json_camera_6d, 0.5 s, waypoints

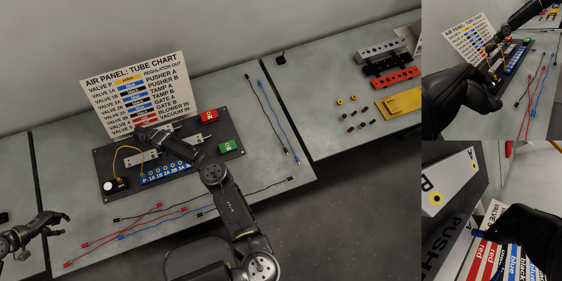R -302 -39 1210, -13 -38 91, -99 16 -7, 0, tips 12 35 105, 14 43 105, 5 38 53, -8 36 47, -18 35 43. L -492 285 912, 41 41 81, -26 91 -33, 14, tips 13 -21 104, 13 -58 105, 6 -37 63, -8 -34 55, -18 -33 50. Base. Camera 1220, -1 -35 -94
{"right": {"position": [-0.302, -0.039, 1.210], "rotation": [0.117, 0.910, 0.398, -0.985, 0.157, -0.071], "gripper": 0.000, "thumb": [0.012, 0.035, 0.105], "index": [0.014, 0.043, 0.105], "middle": [0.005, 0.038, 0.053], "ring": [-0.008, 0.036, 0.047], "little": [-0.018, 0.035, 0.043]}, "left": {"position": [-0.492, 0.285, 0.912], "rotation": [0.873, 0.075, -0.482, -0.260, 0.908, -0.329], "gripper": 0.014, "thumb": [0.013, -0.021, 0.104], "index": [0.013, -0.058, 0.105], "middle": [0.006, -0.037, 0.063], "ring": [-0.008, -0.034, 0.055], "little": [-0.018, -0.033, 0.050]}, "base": [0.000, 0.000, 0.000]}

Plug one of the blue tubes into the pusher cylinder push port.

{"right": {"position": [-0.302, -0.040, 1.209], "rotation": [0.119, 0.911, 0.395, -0.985, 0.158, -0.068], "gripper": 0.003, "thumb": [0.012, 0.027, 0.104], "index": [0.013, 0.051, 0.104], "middle": [0.005, 0.037, 0.060], "ring": [-0.008, 0.034, 0.054], "little": [-0.018, 0.033, 0.048]}, "left": {"position": [-0.493, 0.285, 0.912], "rotation": [0.873, 0.075, -0.482, -0.260, 0.907, -0.330], "gripper": 0.014, "thumb": [0.013, -0.021, 0.104], "index": [0.013, -0.058, 0.105], "middle": [0.006, -0.037, 0.063], "ring": [-0.008, -0.034, 0.055], "little": [-0.017, -0.033, 0.050]}, "base": [0.000, 0.000, -0.001]}
